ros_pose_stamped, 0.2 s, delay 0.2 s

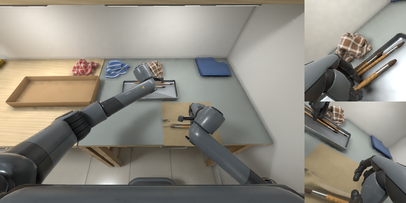R 427 -195 59, 0 0 -100, 97 -23 0, 8, tips 17 29 107, 25 64 109, 6 44 75, -13 40 67. L 677 27 27, 0 0 -100, -100 0 0, 15, tips 17 -31 123, 25 -63 124, 6 -63 124, -13 -40 66. Base. Head 0 54. Camera 123 0 629, 58 0 -81, 0 -100 0
right_pose: {position: {x: 0.4272, y: -0.1947, z: 0.0591}, orientation: {x: -0.783, y: -0.622, z: -0.001, w: 0.002}}
right_gripper: {position: 0.0083}
right_thumb: {thumb_x: 0.0170, thumb_y: 0.0290, thumb_z: 0.1074}
right_index: {index_x: 0.0255, index_y: 0.0638, index_z: 0.1088}
right_middle: {middle_x: 0.0056, middle_y: 0.0438, middle_z: 0.0746}
right_ring: {ring_x: -0.0131, ring_y: 0.0401, ring_z: 0.0667}
left_pose: {position: {x: 0.6766, y: 0.0270, z: 0.0269}, orientation: {x: 0.707, y: -0.707, z: -0.001, w: 0.001}}
left_gripper: {position: 0.0150}
left_thumb: {thumb_x: 0.0171, thumb_y: -0.0313, thumb_z: 0.1231}
left_index: {index_x: 0.0250, index_y: -0.0628, index_z: 0.1242}
left_middle: {middle_x: 0.0056, middle_y: -0.0628, middle_z: 0.1241}
left_ring: {ring_x: -0.0131, ring_y: -0.0404, ring_z: 0.0664}
base: {forward: 0.0000, left: 0.0000, turn_left: 0.000}
head: {pan: 0.000, tilt: 0.949}

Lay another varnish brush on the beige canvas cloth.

right_pose: {position: {x: 0.4273, y: -0.1949, z: 0.0589}, orientation: {x: -0.783, y: -0.622, z: -0.001, w: 0.002}}
right_thumb: {thumb_x: 0.0169, thumb_y: 0.0284, thumb_z: 0.1082}
right_index: {index_x: 0.0257, index_y: 0.0630, index_z: 0.1091}
right_middle: {middle_x: 0.0056, middle_y: 0.0438, middle_z: 0.0747}
right_ring: {ring_x: -0.0132, ring_y: 0.0400, ring_z: 0.0667}
left_pose: {position: {x: 0.6656, y: 0.0263, z: 0.0217}, orientation: {x: 0.707, y: -0.707, z: -0.001, w: 0.001}}
left_gripper: {position: 0.0083}
left_thumb: {thumb_x: 0.0175, thumb_y: -0.0358, thumb_z: 0.1215}
left_index: {index_x: 0.0247, index_y: -0.0600, index_z: 0.1243}
left_middle: {middle_x: 0.0056, middle_y: -0.0611, middle_z: 0.1233}
left_ring: {ring_x: -0.0132, ring_y: -0.0403, ring_z: 0.0630}
base: {forward: 0.0001, left: 0.0000, turn_left: 0.000}
